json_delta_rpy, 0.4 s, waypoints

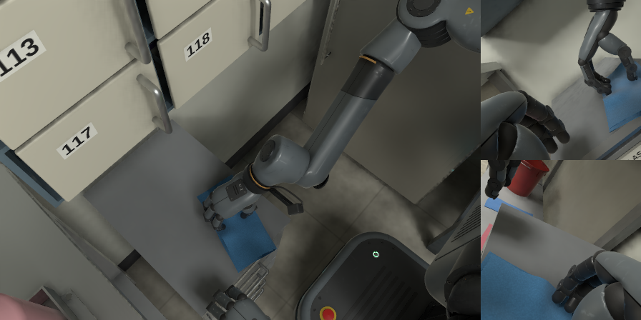R 449 181 638, 1 1 -100, 46 89 1, 37, tips 17 20 123, 26 73 125, 6 73 124, -15 73 121. L 311 313 668, 40 0 -92, -92 2 -40, 36, tips 17 -20 124, 26 -73 125, 6 -73 124, -15 -73 121. Camera 233 379 1516, 31 -32 -90, -73 -68 -1

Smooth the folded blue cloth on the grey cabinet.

{"right": {"position": {"x": -8.7, "y": -13.4, "z": -3.1}, "rotation": {"roll": -0.3, "pitch": 0.4, "yaw": 15.5}, "grip": 0.39, "thumb": {"thumb_x": 0.5, "thumb_y": -0.1, "thumb_z": 0.3}, "index": {"index_x": -0.2, "index_y": 0.0, "index_z": 0.1}, "middle": {"middle_x": 0.0, "middle_y": -0.2, "middle_z": 0.5}, "ring": {"ring_x": 0.2, "ring_y": -0.2, "ring_z": -0.2}}, "left": {"position": {"x": 1.1, "y": 0.4, "z": 0.0}, "thumb": {"thumb_x": 0.4, "thumb_y": -0.3, "thumb_z": -0.2}, "index": {"index_x": -0.1, "index_y": 0.0, "index_z": 0.0}, "ring": {"ring_x": 0.2, "ring_y": 0.8, "ring_z": 0.0}}}
